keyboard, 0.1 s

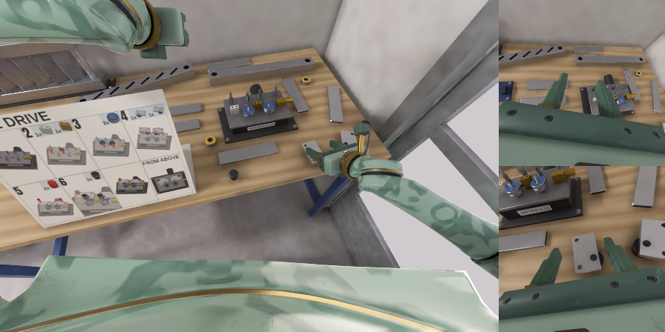R 216 496 348, -27 58 77, 94 0 33, 70. L -163 230 442, 3 57 82, 100 0 -3, 46. Base. Camera 572, 0 87 50, 100 0 0

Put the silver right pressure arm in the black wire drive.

-
